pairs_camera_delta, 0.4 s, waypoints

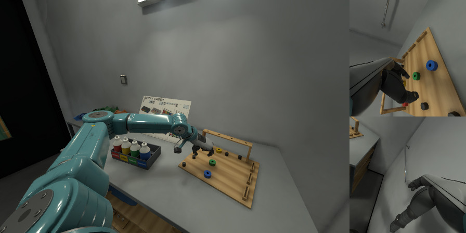R 406 243 -244, 0 94 35, 82 -20 53, 96, tips 15 -12 123, 21 106 124, 4 106 125. L 135 181 572, 8 70 70, -99 -2 14, 28, tips 15 -17 124, 15 -77 126, 6 -43 74. Base. Head 55 21. Camera 453, 0 -94 -35

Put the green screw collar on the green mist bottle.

R: position x=+0 y=+0 z=+0 rotation rx=-0.2 ry=-0.1 rz=+0.2 thumb thumb_x=+0 thumb_y=+0 thumb_z=+0 index index_x=+0 index_y=+0 index_z=+0 middle middle_x=+0 middle_y=+0 middle_z=+0 | L: position x=+56 y=+18 z=+5 rotation rx=-6.0 ry=-5.7 rz=+0.4 grip=+1 thumb thumb_x=+0 thumb_y=+0 thumb_z=+0 index index_x=+0 index_y=+0 index_z=+0 middle middle_x=+0 middle_y=+0 middle_z=-1 | base forward=+0 left=+0 turn_left=+0.0 | head pan=-0.1 tilt=+0.0
